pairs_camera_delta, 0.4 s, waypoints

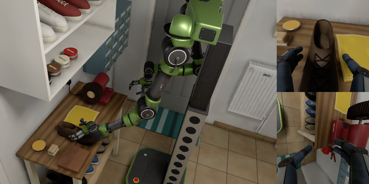R -31 -12 1884, -69 50 52, -71 -58 -39, 56, tips 0 -37 146, 12 36 147, -12 36 147. L -404 254 1653, -82 24 53, 31 -59 75, 105, tips 0 62 146, 12 -61 147, -12 -61 147. Camera 1358, 11 -76 -65

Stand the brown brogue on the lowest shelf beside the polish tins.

R: position x=+0 y=+0 z=+0 grip=+1 thumb thumb_x=+0 thumb_y=+0 thumb_z=+0 index index_x=+0 index_y=+0 index_z=+0 middle middle_x=+0 middle_y=+0 middle_z=+0 | L: position x=-7 y=+9 z=+10 grip=-11 thumb thumb_x=+0 thumb_y=-6 thumb_z=+0 index index_x=+0 index_y=+6 index_z=+0 middle middle_x=+0 middle_y=+6 middle_z=+0
